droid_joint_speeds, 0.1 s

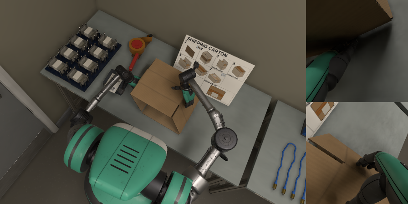R joints 109 21 -95 77 -85 100 -29, 552 -51 990, 5 45 -89, -8 -89 -45, 96, tips 15 -12 123, 21 98 126, 4 106 125, -13 107 122, -27 102 103. L joints 37 32 -18 93 57 -89 -53, 533 224 827, 6 20 -98, -31 93 17, 30, tips 56 -104 75, 27 -144 96, 4 -152 103, -18 -145 98, -39 -123 85. Torso joints 233. Base. Camera -67 -82 2122, 41 12 -91, 44 -90 8

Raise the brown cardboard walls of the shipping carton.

[0.07, 0.31, 0.02, 0.24, 0.01, 0.06, -0.07, 0.01, 0.000, 0.000, 0.000, 0.000, 0.038, -0.020, 0.000, 0.000, 0.000, 0.000, 0.000, 0.000, 0.000, 0.000, 0.000, 0.00, 0.00, 0.00, 0.00, 0.00, 0.00, 0.00, 0.69, 0.000, 0.000, 0.000, -0.001, 0.012, 0.013, 0.001, -0.020, -0.015, 0.000, 0.000, 0.000, 0.000, 0.000, 0.000, 0.000, 0.000, 0.000, 0.00]
